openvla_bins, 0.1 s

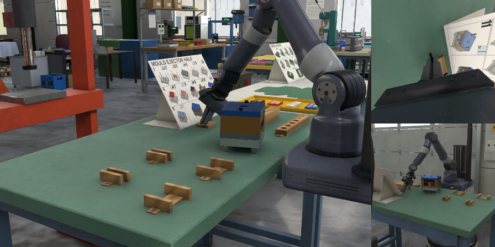R 75 -11 1612, -36 76 54, -73 -59 33, 5. Base. Camera 1252, -1 -97 -23

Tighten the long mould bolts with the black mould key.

128 128 128 128 128 128 0 128 128 128
